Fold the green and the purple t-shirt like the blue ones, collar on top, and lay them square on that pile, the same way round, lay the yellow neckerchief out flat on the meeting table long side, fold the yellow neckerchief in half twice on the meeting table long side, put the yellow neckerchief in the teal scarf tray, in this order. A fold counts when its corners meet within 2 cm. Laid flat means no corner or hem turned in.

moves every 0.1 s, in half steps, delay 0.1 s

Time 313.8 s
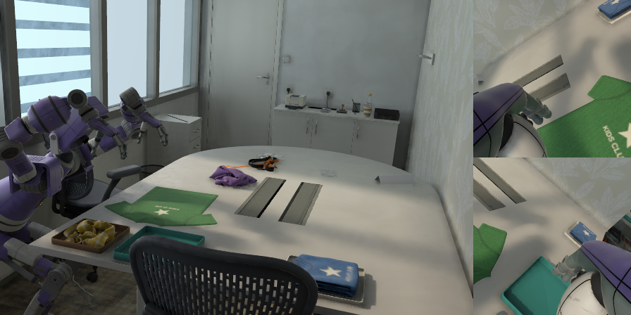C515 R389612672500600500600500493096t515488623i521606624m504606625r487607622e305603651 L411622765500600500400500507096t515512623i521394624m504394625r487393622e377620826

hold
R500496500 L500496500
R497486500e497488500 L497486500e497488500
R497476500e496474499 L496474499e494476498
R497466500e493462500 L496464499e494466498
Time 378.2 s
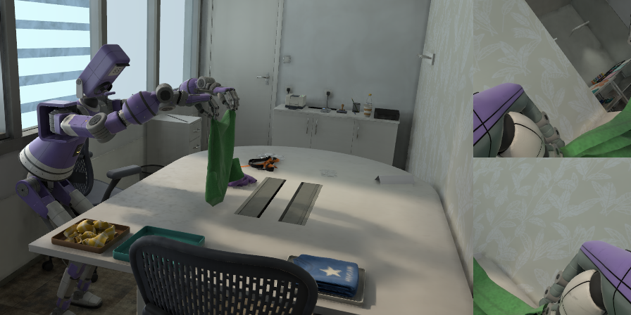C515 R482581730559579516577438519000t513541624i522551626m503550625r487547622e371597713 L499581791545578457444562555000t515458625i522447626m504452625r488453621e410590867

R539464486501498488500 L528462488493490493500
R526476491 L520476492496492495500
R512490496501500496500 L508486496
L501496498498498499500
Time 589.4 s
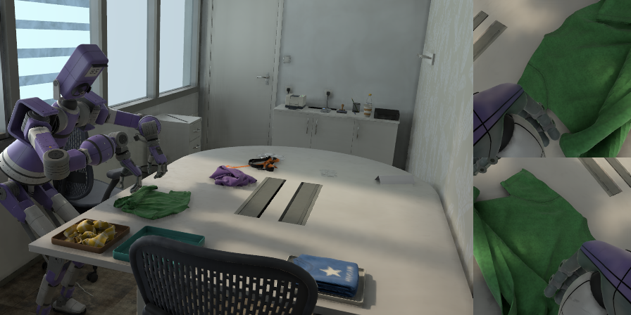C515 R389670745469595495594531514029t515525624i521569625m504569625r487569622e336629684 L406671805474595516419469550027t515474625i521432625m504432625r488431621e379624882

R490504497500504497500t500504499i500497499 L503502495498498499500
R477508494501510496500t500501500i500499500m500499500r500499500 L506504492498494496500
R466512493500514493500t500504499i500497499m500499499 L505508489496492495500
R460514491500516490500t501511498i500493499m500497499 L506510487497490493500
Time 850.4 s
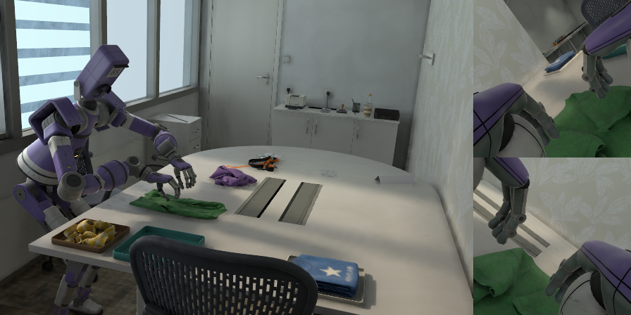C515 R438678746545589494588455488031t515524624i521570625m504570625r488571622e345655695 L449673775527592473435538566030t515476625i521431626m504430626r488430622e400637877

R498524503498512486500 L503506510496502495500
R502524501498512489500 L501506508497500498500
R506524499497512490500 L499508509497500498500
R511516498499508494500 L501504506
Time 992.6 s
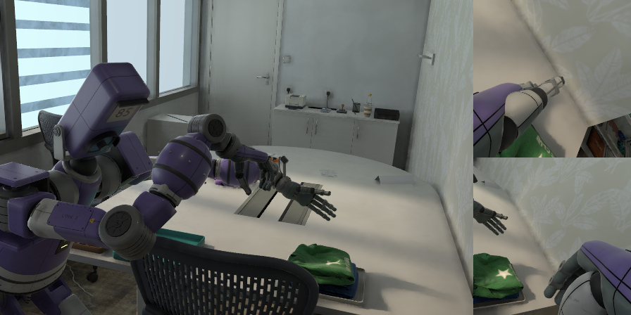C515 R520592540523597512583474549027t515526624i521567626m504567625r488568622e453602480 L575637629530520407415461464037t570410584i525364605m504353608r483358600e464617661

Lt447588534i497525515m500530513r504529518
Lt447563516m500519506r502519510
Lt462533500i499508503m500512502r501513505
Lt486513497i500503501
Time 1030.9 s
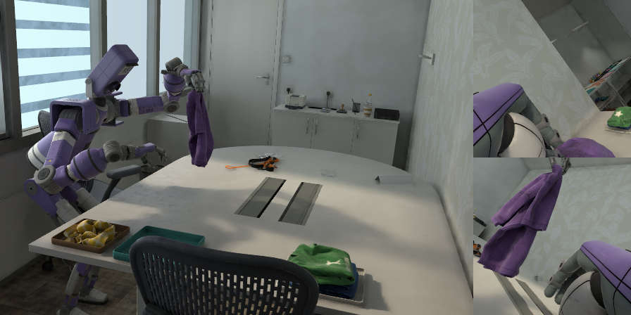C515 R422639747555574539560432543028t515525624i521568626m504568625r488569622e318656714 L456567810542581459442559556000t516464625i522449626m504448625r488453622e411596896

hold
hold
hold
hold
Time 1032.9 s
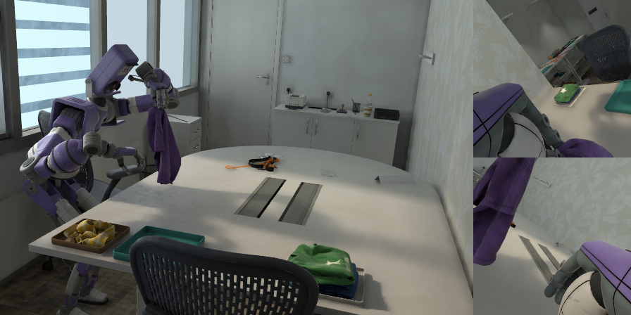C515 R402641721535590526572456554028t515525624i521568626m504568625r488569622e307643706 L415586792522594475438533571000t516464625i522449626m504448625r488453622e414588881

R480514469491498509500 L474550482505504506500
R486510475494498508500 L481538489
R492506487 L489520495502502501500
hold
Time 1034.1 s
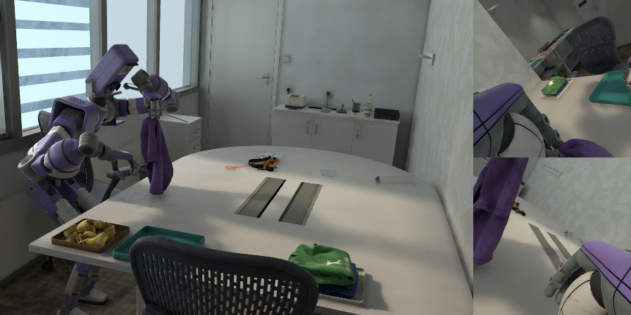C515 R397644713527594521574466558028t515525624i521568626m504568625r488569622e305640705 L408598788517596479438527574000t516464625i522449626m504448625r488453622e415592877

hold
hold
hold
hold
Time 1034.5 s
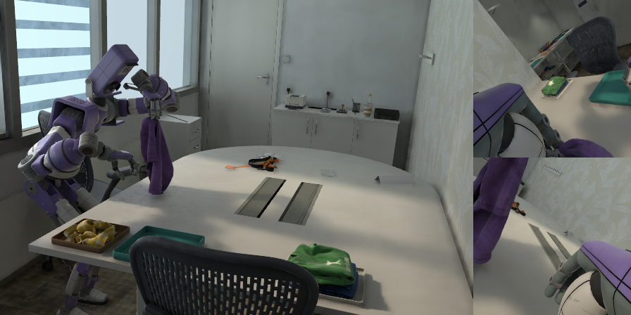C515 R397644713527594521574466558028t515525624i521568626m504568625r488569622e305640705 L408598788517596479438527574000t516464625i522449626m504448625r488453622e415592877

hold
hold
hold
hold
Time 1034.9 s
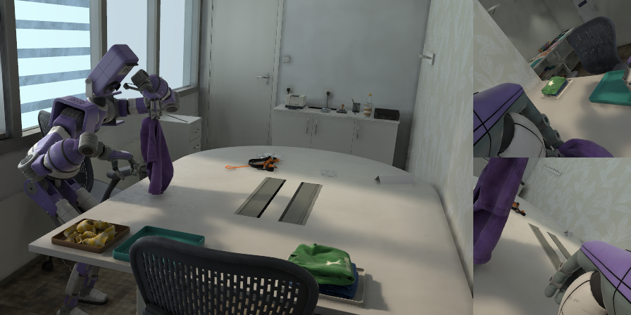C515 R397644713527594521574466558028t515525624i521568626m504568625r488569622e305640705 L408598788517596479438527574000t516464625i522449626m504448625r488453622e415592877

hold
hold
hold
hold
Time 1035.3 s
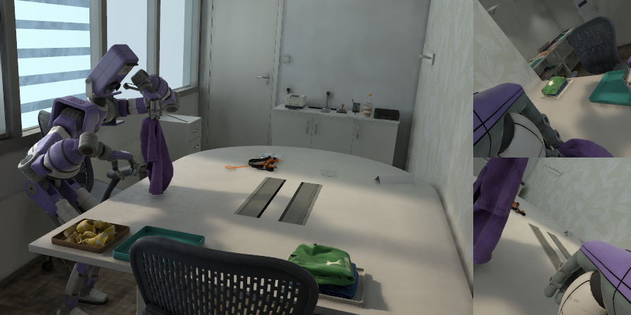C515 R397644713527594521574466558028t515525624i521568626m504568625r488569622e305640705 L408598788517596479438527574000t516464625i522449626m504448625r488453622e415592877

hold
hold
hold
hold
hold
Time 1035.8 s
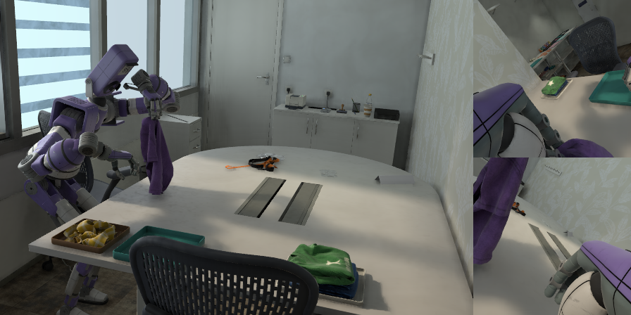C515 R397644713527594521574466558028t515525624i521568626m504568625r488569622e305640705 L408598788517596479438527574000t516464625i522449626m504448625r488453622e415592877

hold
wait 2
L503502500
L512514496
L525530493500498500500
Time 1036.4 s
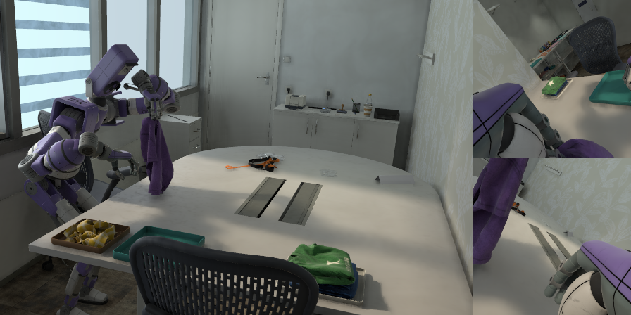C515 R397644713527594521574466558028t515525624i521568626m504568625r488569622e305640705 L409598788517596479438527574000t516464625i522449626m504448625r488453622e415593877

L536544491500496500500
L543554491500496500500
L549558490498496499500
L550556489498496499500
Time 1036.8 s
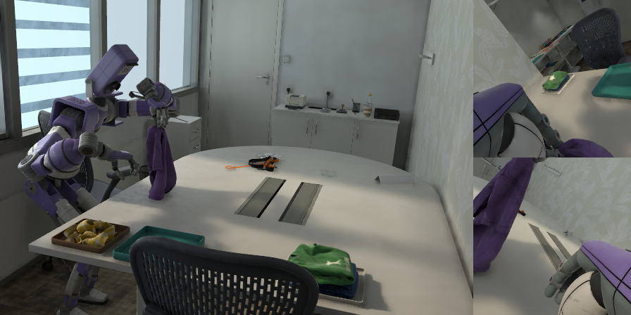C515 R397644713527594521574466558028t515525624i521568626m504568625r488569622e305640705 L416607786517596480436527573000t516464625i522449626m504448625r488453622e416600878

L550556489500496500500
L551556490500496500500
L553556491500496497500e497530505
L553558491e495530507
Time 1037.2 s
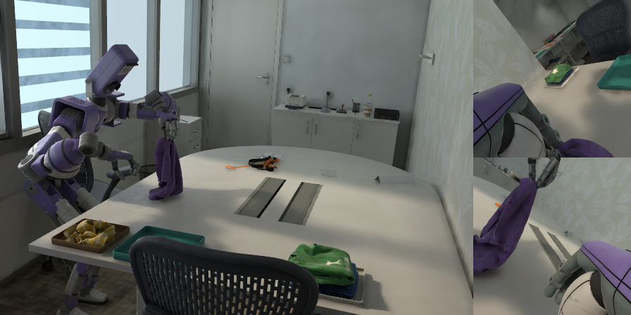C515 R397644713527594521574466558028t515525624i521568626m504568625r488569622e305640705 L427619784518596480434527570000t516464625i522449626m504448625r488453622e416609880

L552558488498496499500e496532502
L552554485
L552556485498496499500
L551556487498496499500
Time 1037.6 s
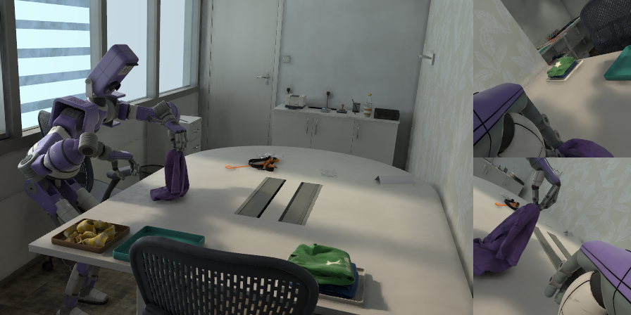C515 R397644713527594521574466558028t515525624i521568626m504568625r488569622e305640705 L439632781519596480433528569000t516464625i522449626m504448625r488453622e415616880

L551556487498496499500
L551556487498496499500
L552554488500496497500
L554552489500496497500
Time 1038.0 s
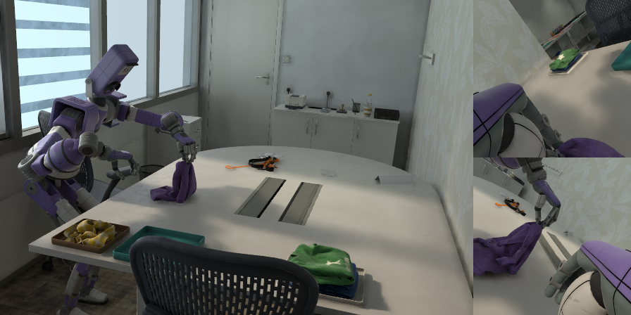C515 R397644713527594521574466558028t515525624i521568626m504568625r488569622e305640705 L450644778520596480431528567000t516464625i522449626m504448625r488453622e414622877

L554552489498496499500e498514482
L555554488498494499500
L555550488498494499500
L555554488498496499500
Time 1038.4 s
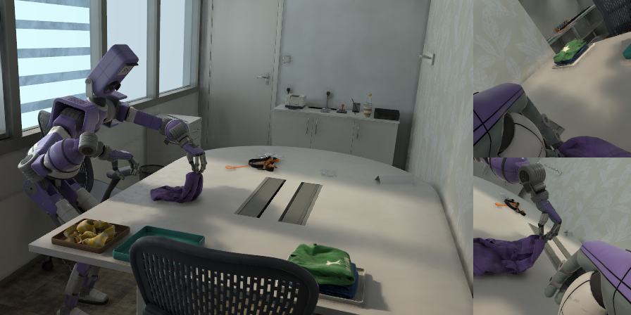C515 R397644713527594521574466558028t515525624i521568626m504568625r488569622e305640705 L464657775522596481429529564000t516464625i522449626m504448625r488453622e413626873

L555550488500496497500
L556548490500494497500
L560548488497494498500
L561546487497494498500
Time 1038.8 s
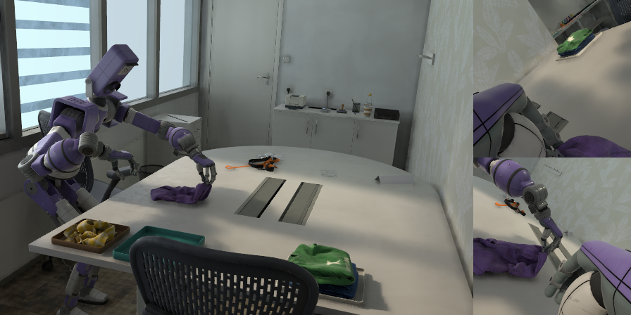C515 R397644713527594521574466558028t515525624i521568626m504568625r488569622e305640705 L476669773523595481427530561000t515464625i522449626m504448625r488453622e412630865

L561544487498492496500
L558542487498492496500
L550534491498494496500
L539522493498496496500e488482440
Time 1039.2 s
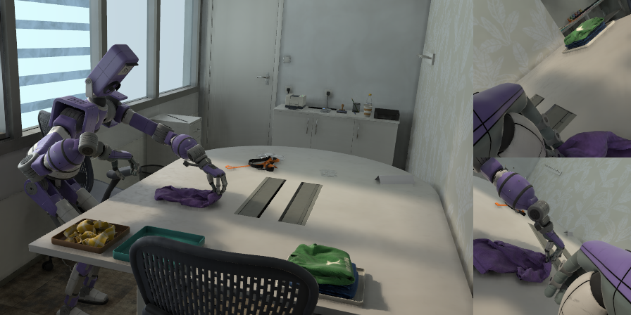C515 R397644713527594521574466558028t515525624i521568626m504568625r488569622e305640705 L489679770526595481424532557000t515464625i522449626m504448625r488453622e410631851

R500500500 L524510497
L510500500498498499500
hold
hold
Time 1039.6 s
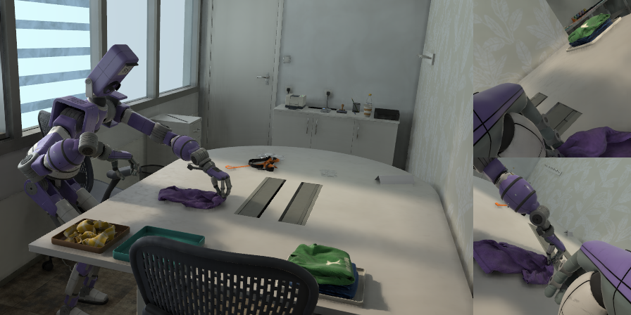C515 R397644713527594521574466558028t515525624i521568626m504568625r488569622e305640705 L493681769527594480424533556000t515464625i522449626m504448625r488453622e408629842

hold
L498502499t503468485
L500504500502500501500t502478491i498511495m500501498r499494501
L503508500502500504500t500497497i499494500m500490500r500489501
L504508498504500505500t500511499i499483500m500485500r499480500
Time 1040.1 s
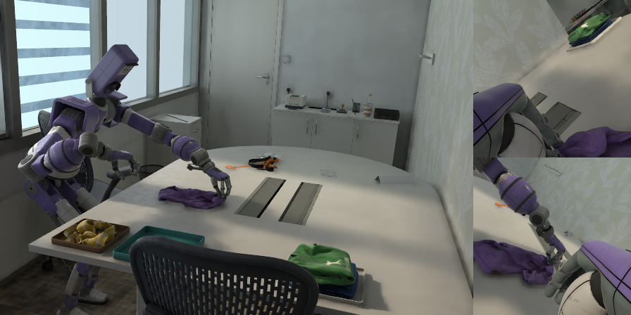C515 R397644713527594521574466558028t515525624i521568626m504568625r488569622e305640705 L493681769527594480424533555000t515464625i522449626m504448625r488453622e408629842

L506506499504500505500t500515500i500483499m500484501r501485499
L503506502505500503500i500486499m500491501e481482447
L499508502503500502500t500505500i500494499r500495500e487488466
L497508500i500499500e495498489
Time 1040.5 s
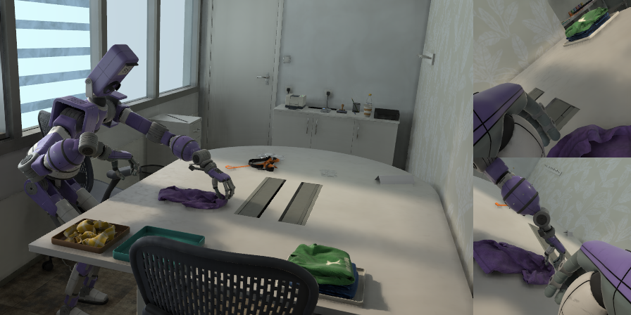C515 R397644713527594521574466558028t515525624i521568626m504568625r488569622e305640705 L494682769523596483423529556030t515476624i521431625m504430625r488433622e405626832

hold
Lr500499500
hold
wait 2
R502504514498500503500 L500476500500502503500t500498500m500501500r500504500
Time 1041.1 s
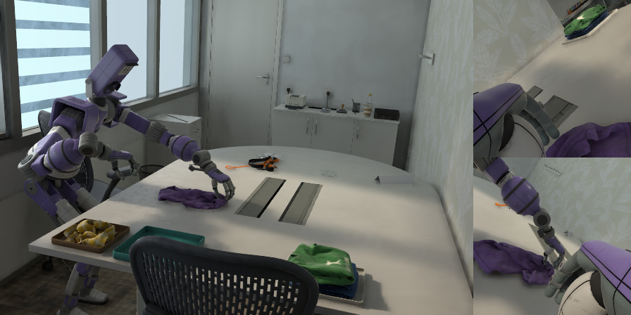C515 R397644713527594521574466558028t515525624i521568626m504568625r488569622e305640705 L494683770523596484422528557031t515477624i521430625m504430625r487429622e404625831

R504508530494500505500 L499452502504506505500t500490498i500505499m500503499r500506500
R502510546490500510500 L499436512505508506500t500498500i500501500m500501500r500502500
R502512556491500513500 L495430518507510507500t501491498i500505499m500504499r500503500
R502516563491502513500 L486440527507516507500t500504501i500499501m499500500r500497500e529472560
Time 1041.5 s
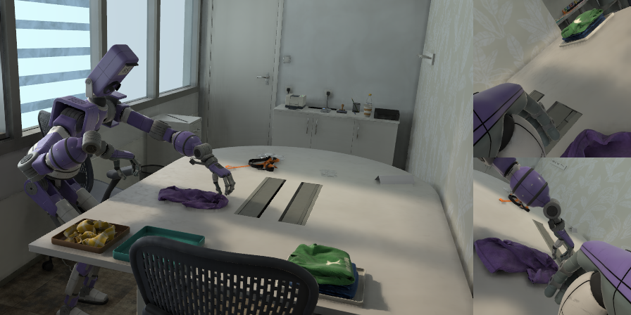C515 R397645717524595518575470559028t515525624i521568626m504568625r488569622e305639704 L494677770520597485424525559024t515471623i521433625m504432625r487434622e409623839

R501518567492504511500 L479456537507522507500m500499500e526478567
R500518569493506510500 L473468552507524507500e522484584
R500518569493506510500 L464472565507524507500i500499500e518492596
R499518568492506511500 L454474575509524509500e509498602
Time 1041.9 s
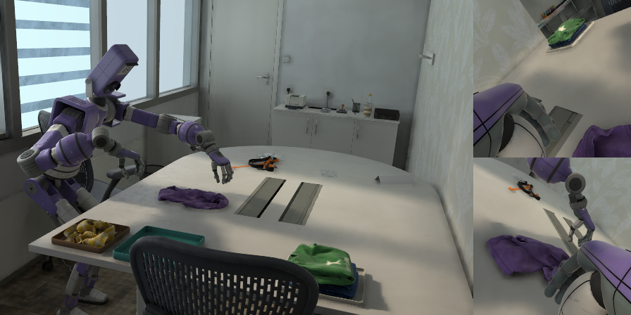C515 R397650733514599510579483558028t515525624i521568626m504568625r488569622e306635702 L489664778513598489432517572027t515474624i521432625m504432625r487431622e414618854

R500518566493506510500e522442476 L449476579507524507500e501498599
R500516559494504508500e522436476 L453484570507520507500
R500512549495504507500e528434481 L461492558505518506500
R500514542495504507500e532452486 L464496551505516506500
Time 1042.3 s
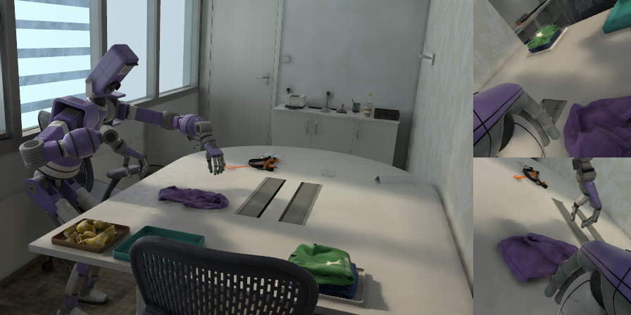C515 R397654747506600504583493556028t515525624i521568626m504568625r488569622e310622697 L479659795507599493445510583028t515475624i521432625m504431625r487431622e415617875

R498514540495504507500e540506499 L466496547505516506500
R500514542497504508500e546560511 L467498543505518506500
R503516548497504508500e558578519 L463500542505520506500
R503520554494506508500 L455502546507524505500
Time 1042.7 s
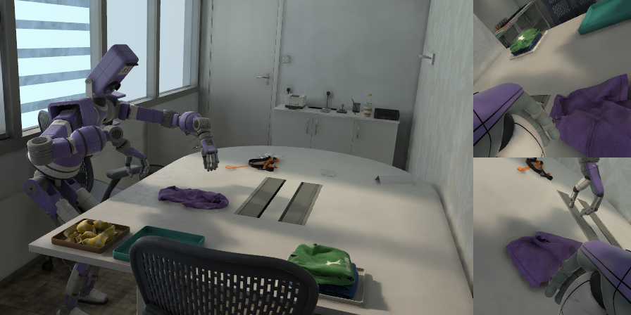C515 R396656755501600501585498553028t515525624i521568626m504568625r488569622e319622697 L472658804504600496454505588028t515475624i521432625m504431625r487431622e413617886

R502520556494506508500 L449504547508526503500
R502518556495506507500 L447508543506528502500
R501520554495506507500 L446514542508530503500
R499524550496508509500e559536534 L447518541508528503500
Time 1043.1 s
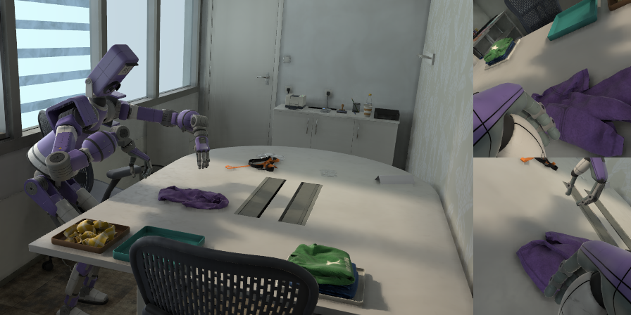C515 R397661768495600497587506549028t515525624i521568626m504568625r488569622e334638703 L460659816502600501473500596028t515475624i521432625m504431625r487431622e410618897

R500524549496508509500e556530535 L445522537507528505500
R499518539495504507500 L453522528505524503500
R499512529498502503500 L467518519503516502500
R498506513499502502500 L484508508
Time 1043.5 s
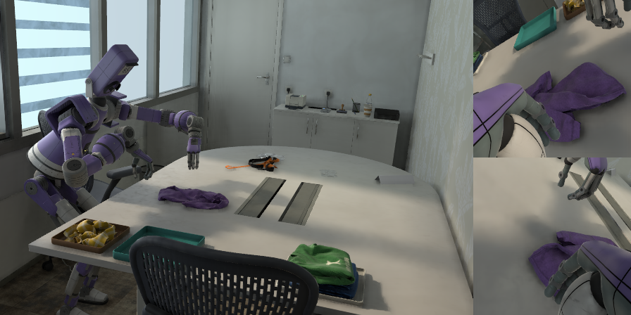C515 R397666778488599494589513544028t515525624i521568626m504568625r488569622e345645711 L449663824501600506493494600028t515475624i521432625m504431625r487431622e406620904

L497502500502502501500
R500500500
hold
R502500501500498500500t500497500i500503500m500503500r500503500 L500500500
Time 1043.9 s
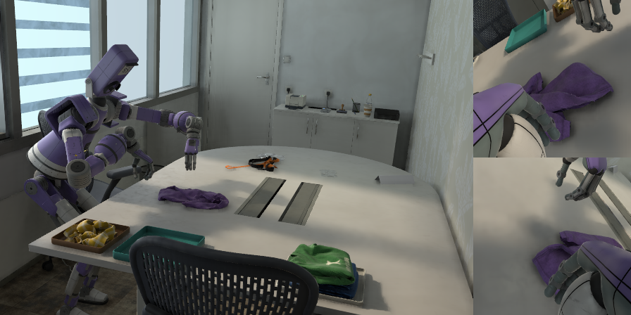C515 R396666780487599494589514543028t515525624i521568626m504568625r488569622e347647713 L447664825500600507497493600028t515475624i521432625m504431625r487431622e405620905

R505500506500492500500
R512502511501484498500t500498500
R516502516504476498500 L500500500
R518502520504472498500
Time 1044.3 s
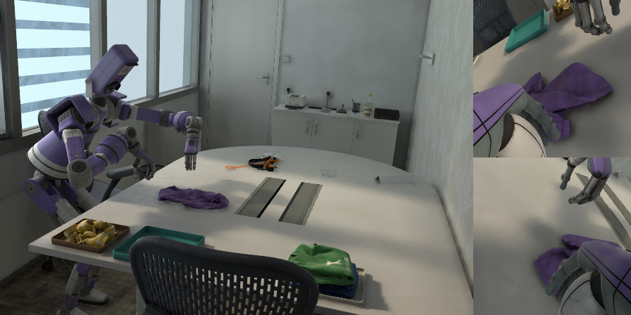C515 R397667781488599493587514547033t515523624i521571626m504571625r488571622e348647713 L447664825500600507497493600028t515475624i521432625m504431625r487431622e405620905

R519504521502470497500
R521506519502470497500
R521508519501470498500
R522506518501472498500
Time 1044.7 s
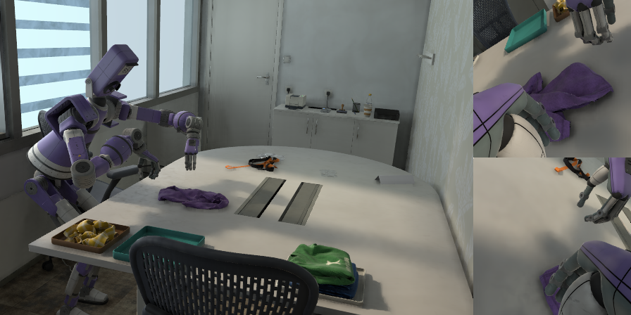C515 R402667785491599493575511565034t515523624i521571626m504571625r488572622e352647715 L447664825500600507497493600028t515475624i521432625m504431625r487431622e405620905

R523506519504470498500
R521508519504470498500
R522510521502470497500
R524510522502470497500
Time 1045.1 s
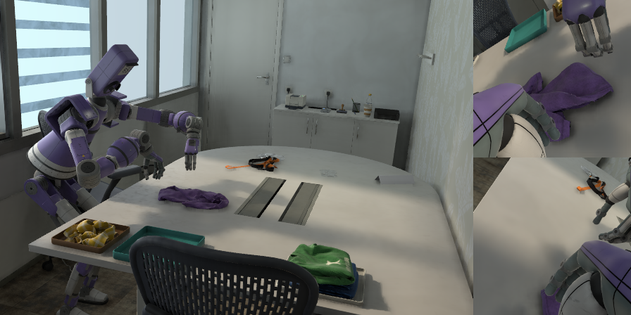C515 R407669789494600493556509582034t515523624i521571626m504571625r488572622e356648718 L447664825500600507497493600028t515475624i521432625m504431625r487431622e405620905

R523512523504472498500
R524514525504472498500
R529518525504470498500
R530524526506470499500
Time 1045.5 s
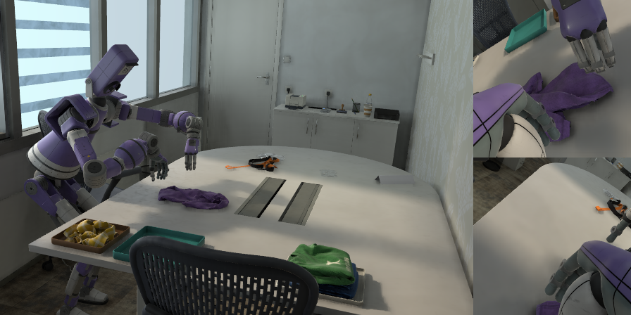C515 R412672795498600494537506593034t515523624i521571626m504571625r488572622e361649723 L447664825500600507497493600028t515475624i521432625m504431625r487431622e405620905

R530528524506472499500
R523530516504472498500
R513532509503476500500
R505532503503484500500
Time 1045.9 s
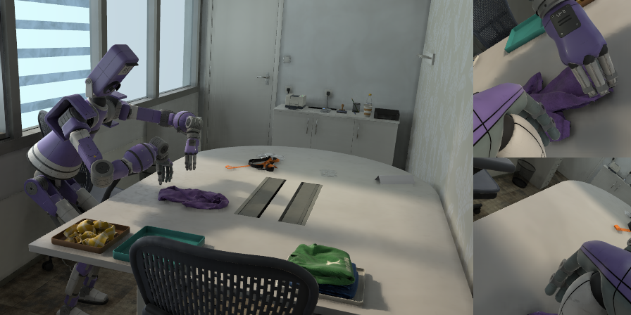C515 R419678799499600497515503599034t515523624i521571626m504571625r488572622e367650729 L447664825500600507497493600028t515475624i521432625m504431625r487431622e405620905

R502538501503490500500
R500538500
R498532499501498498500
R500520497501498498500
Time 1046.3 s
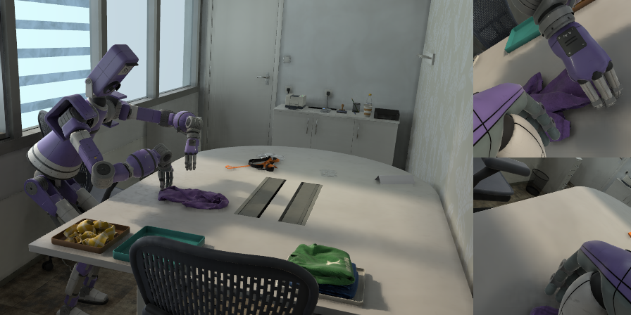C515 R419686800499600499506501600034t515523624i521571626m504571625r488572622e366652731 L447664825500600507497493600028t515475624i521432625m504431625r487431622e405620905

R500512497
hold
hold
Rt500503500i500495500m500496500r500495500
Rt500505500i500494500m500495500r500494500
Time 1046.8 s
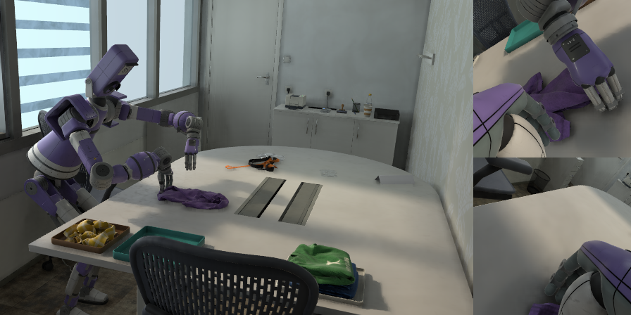C515 R419688800500600500505500600034t515523624i521571626m504571625r488572622e365653731 L447664825500600507497493600028t515475624i521432625m504431625r487431622e405620905

Ri500494499m500495500r500494500
Rt500504500i500494499m500495500r500494500
Rt500503500i500495500m500495500r500494500
Rt500504500m500495500r500494500
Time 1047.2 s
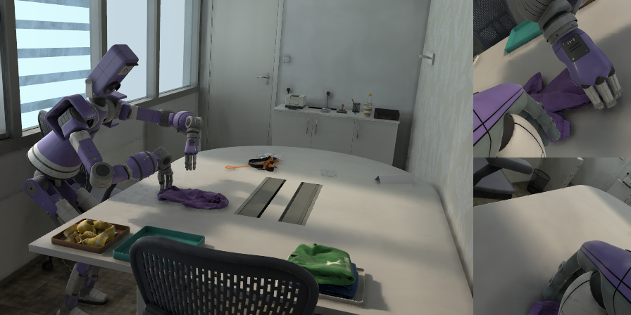C515 R419688800500600500505500600022t515527624i521564625m504565625r488564622e365653731 L447664825500600507497493600028t515475624i521432625m504431625r487431622e405620905

Rt500504500i500496500m500495500r500494500
Rt500504500i500495500m500495500r500494500
Rt500504500i500495500m500495500r500494499
Rt500504500i500495500m500495500r500494499
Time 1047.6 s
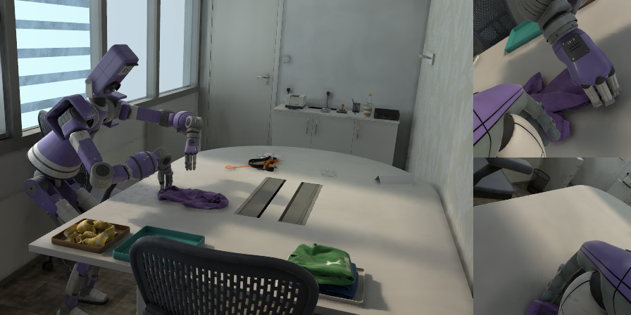C515 R419688800500600500505500600014t515530624i521559625m504559625r488557622e365653731 L447664825500600507497493600028t515475624i521432625m504431625r487431622e405620905

Rt500505500i500495500m500495500r500494500
Rt500505500i500495500m500495500r500495500
Rt500505500i500494499m500494500r500496500
Rt500506500i500494499m500494500
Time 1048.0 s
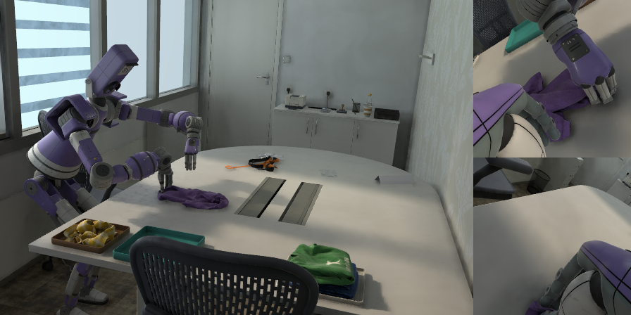C515 R419688800500600500505500600004t515535624i521553626m504553626r487550622e365653731 L447664825500600507497493600028t515475624i521432625m504431625r487431622e405620905

Rt500507500
Rt501510497i499494498m501496498
Rt502523492i498488495m501492496
Rt504532486i497482492m501489494
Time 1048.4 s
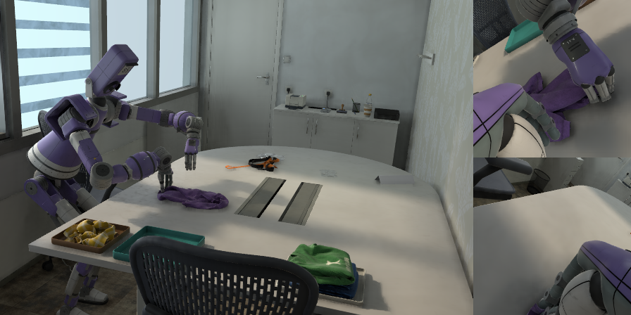C515 R419688800500600500505500600000t514536626i521550625m504549627r487547622e365653731 L447664825500600507497493600028t515475624i521432625m504431625r487431622e405620905

Rt504533485i498481491
hold
hold
R498494499
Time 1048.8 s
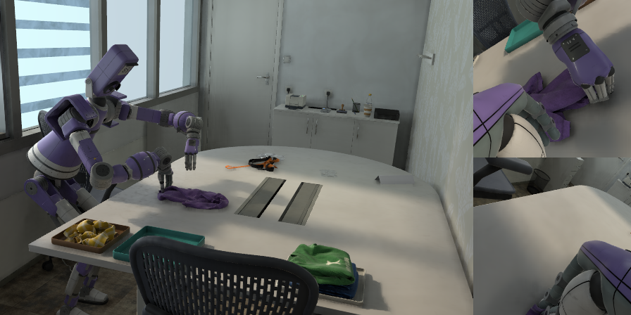C515 R419688800500600500505500600000t514538625i521549625m502547626r487547622e365653731 L447664825500600507497493600028t515475624i521432625m504431625r487431622e405620905

R498486496500504500500
R496476495500506500500
R493468493500506500500
R493464493500508500500
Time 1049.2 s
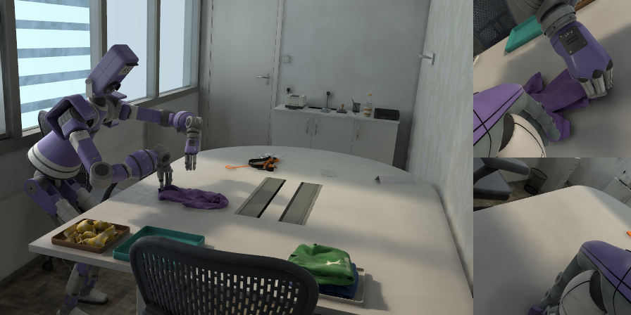C515 R419685799500600500508500600000t514538625i521549625m502547626r487547622e365653730 L447664825500600507497493600028t515475624i521432625m504431625r487431622e405620905

R493466493502508501500
R496470492502506501500
R498480496500504500500
R498490499
